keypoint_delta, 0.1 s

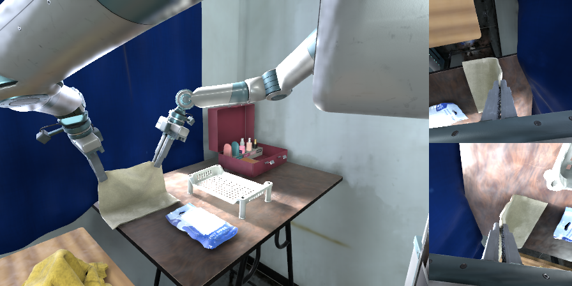R -213 332 900, -42 89 -18, 70 19 -69, 6. L -354 323 754, 9 93 35, -70 -19 69, 3. Base. Camera 461, 0 27 96, 100 -1 0

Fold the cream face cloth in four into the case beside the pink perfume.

R500504496496499508502502502 L500505497500500499494499505 B500500500
